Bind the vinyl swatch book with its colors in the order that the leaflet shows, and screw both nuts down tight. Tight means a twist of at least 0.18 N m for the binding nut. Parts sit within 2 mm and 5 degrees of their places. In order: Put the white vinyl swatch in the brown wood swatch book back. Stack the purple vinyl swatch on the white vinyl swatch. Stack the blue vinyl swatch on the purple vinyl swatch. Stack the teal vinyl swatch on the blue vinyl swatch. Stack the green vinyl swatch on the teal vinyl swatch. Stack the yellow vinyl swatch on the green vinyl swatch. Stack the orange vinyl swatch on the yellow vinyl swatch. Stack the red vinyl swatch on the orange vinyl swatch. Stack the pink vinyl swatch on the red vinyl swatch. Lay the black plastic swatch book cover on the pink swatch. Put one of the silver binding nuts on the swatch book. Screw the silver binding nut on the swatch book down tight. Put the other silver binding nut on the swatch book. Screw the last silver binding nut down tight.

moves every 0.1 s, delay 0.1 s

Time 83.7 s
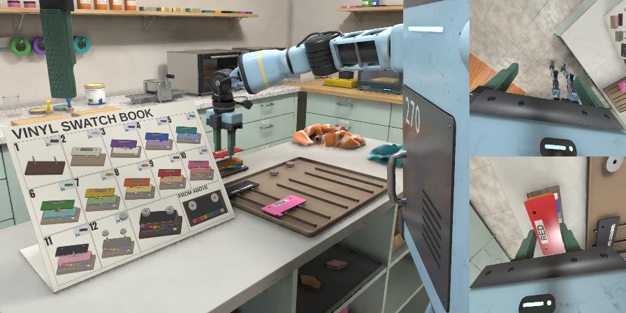C517 R492592549500600500570500429047e559515516 L458514327499600500519500598110e520452281

hold
R501502501
R501504502500501500500
R499505501
R499505500
R499504500
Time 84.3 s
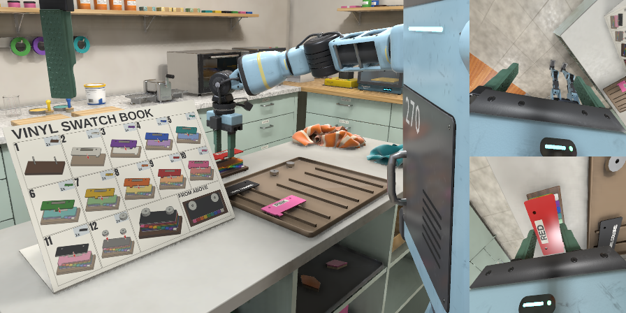C517 R492594549500600500570500428047e558516515 L458514327500600500519500598110e520452281

R500503501
R500502501
hold
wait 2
R501501500
R501503500
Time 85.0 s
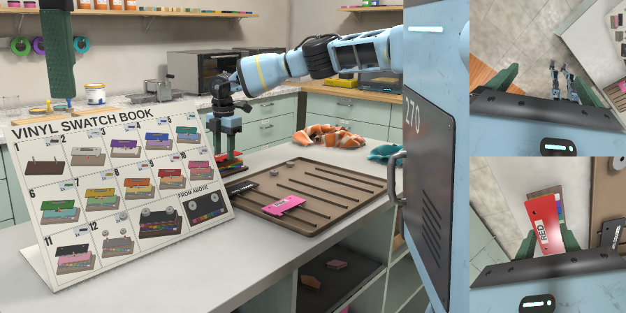C517 R492595550500600500570500428047e557517515 L458514327500600500519500598110e520452281

R501505500
R501507500
R500507500
R500505500
R500505500
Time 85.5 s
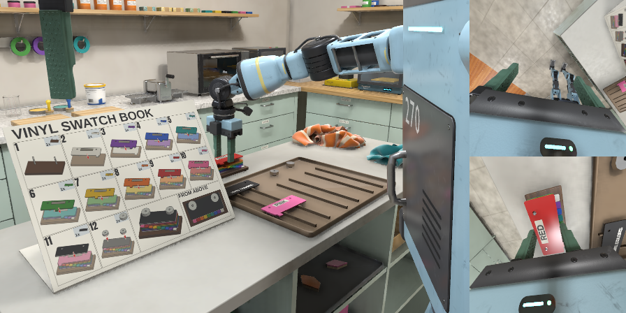C517 R492598549500600500570500428047e557518515 L458514327500600500519500598110e520452281

R501504500
R501505500
R501506500
hold
hold
hold
